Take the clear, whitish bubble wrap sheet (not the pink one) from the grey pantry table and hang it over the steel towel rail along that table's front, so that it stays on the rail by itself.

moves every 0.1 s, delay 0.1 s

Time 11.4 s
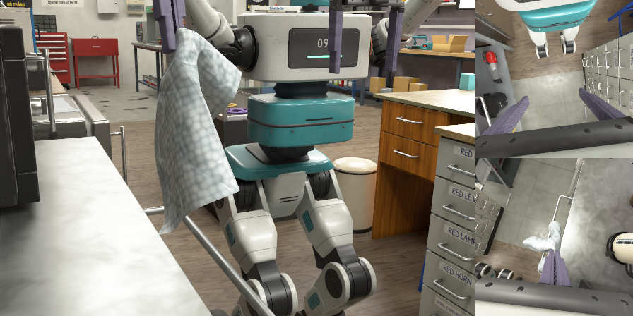C515 R479506416513597478415500448002e462464502 L563520505500600500591500540128e622465550

R507513504500506500500e486500507
R508525504500509500500e482503507
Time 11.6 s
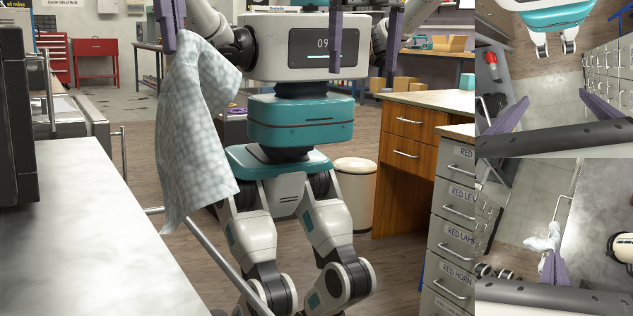C515 R480508417513597478414500449002e461464503 L563520505500600500591500540128e622465550

R507536503500510499500
R502544501500508499500
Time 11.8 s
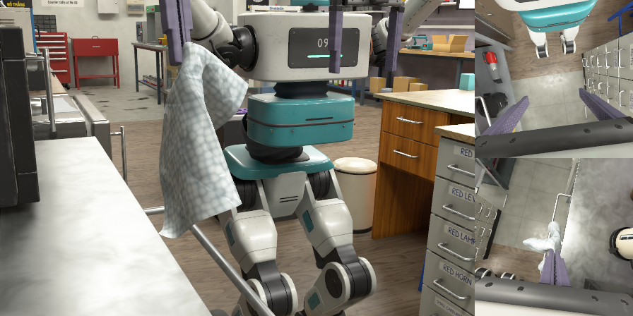C515 R482513418511597477411500455002e457464505 L563520505500600500591500540128e622465550

R498546499500507499500
R498548499500507500500
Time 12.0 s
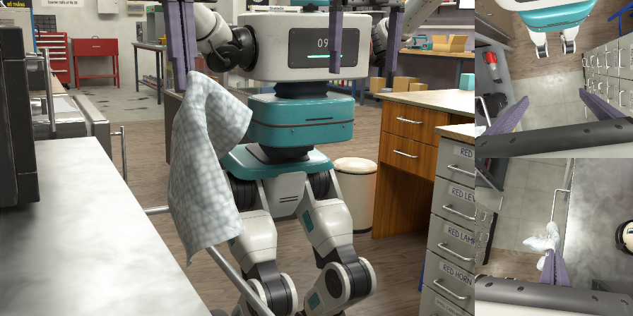C515 R482522418510597476408500461002e454465505 L563520505500600500591500540128e622465550

R501547500499506500500
R506542503499504500500
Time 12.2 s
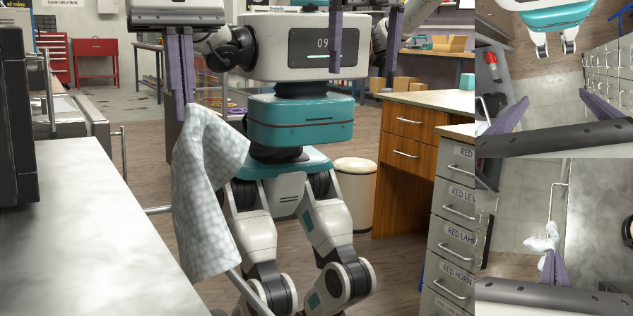C515 R482533418509597476406500466002e452468505 L563520505500600500591500540128e622465550

R512537506
R517534508
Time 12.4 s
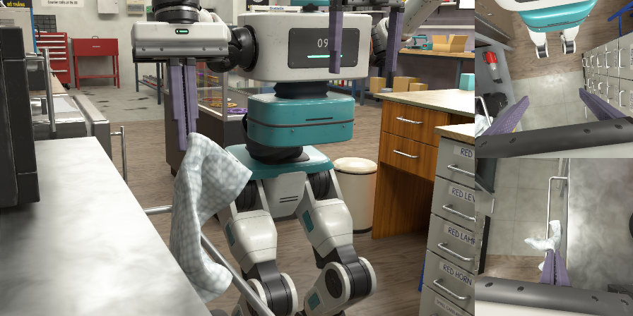C515 R483543418508596475405500469002e450469505 L563520505500600500591500540128e622465550

R519532508
R519530508
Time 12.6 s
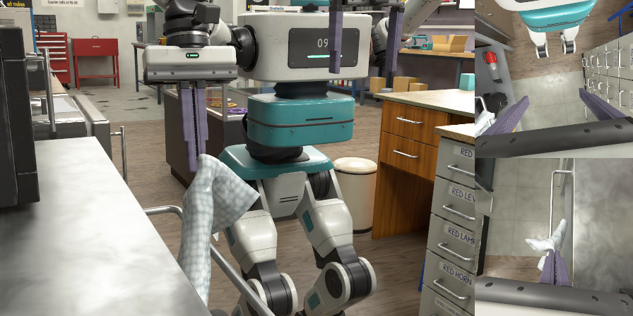C515 R486549420508596475405500470002e451470504 L563520505500600500591500540128e622465550

R519529508
R518528508
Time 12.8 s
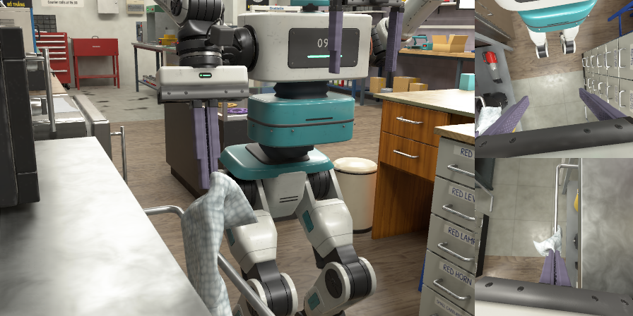C515 R491558422508596475405500470002e452470502 L563520505500600500591500540128e622465550

R517528508
R515528507e506509491
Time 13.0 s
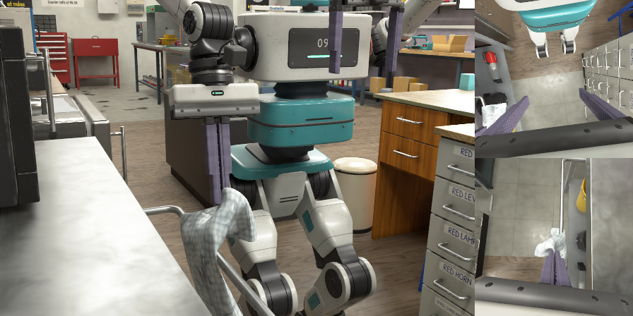C515 R495564424508596475405500470002e454471501 L563520505500600500591500540128e622465550

R513528505e501514490
R509527503e501514491
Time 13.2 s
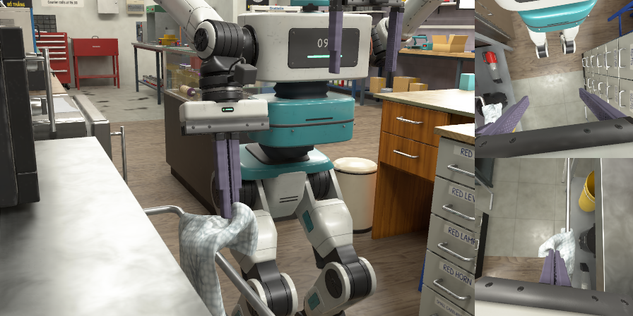C515 R498570425507596475405499470002e456472499 L563520505500600500591500540128e622465550

R504524502
R500520500
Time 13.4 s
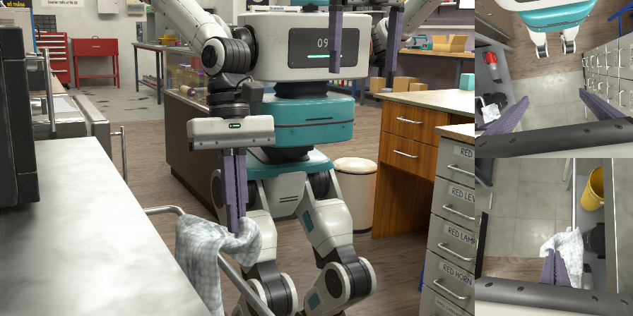C515 R500575426508596475405500470002e457476497 L563520505500600500591500540128e622465550

R498516499
R499509499
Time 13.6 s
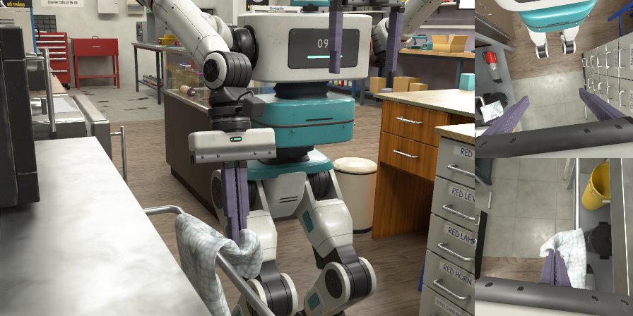C515 R501581426508596475405500469002e457477495 L563520505500600500591500540128e622465550

R500503500
hold
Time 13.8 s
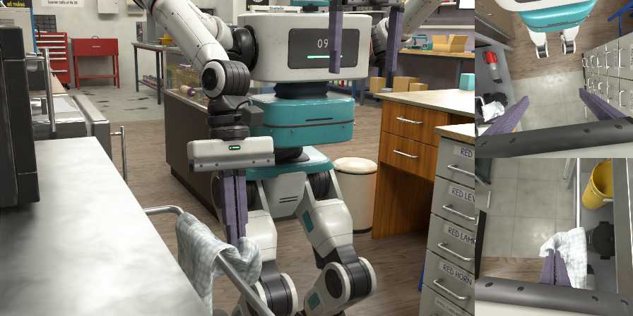C515 R500584426508596475405500470002e458478495 L563520505500600500591500540128e622465550

hold
hold
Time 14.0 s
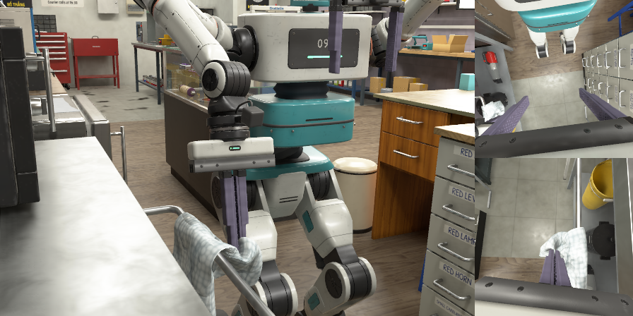C515 R501584426508596475405500469002e458478495 L563520505500600500591500540128e622465550

hold
hold
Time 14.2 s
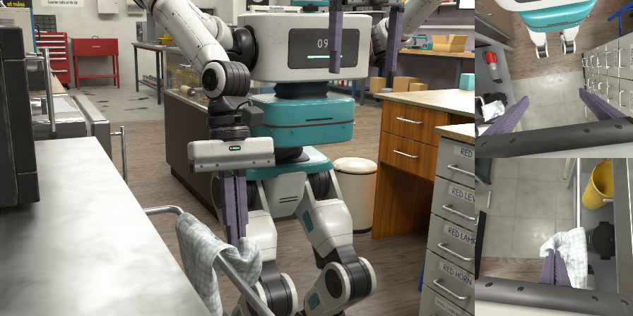C515 R501584426508596475405500469002e458478495 L563520505500600500591500540128e622465550

hold
hold
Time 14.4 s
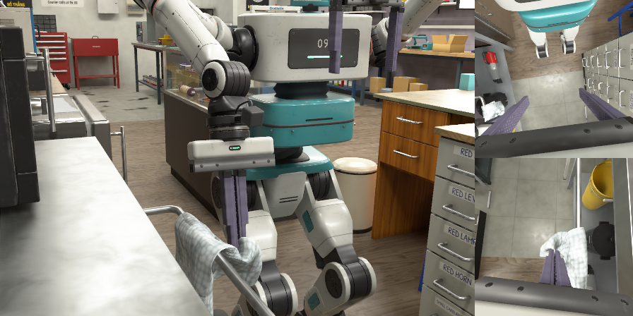C515 R501584426508596475405500469002e458478495 L563520505500600500591500540128e622465550

hold
hold
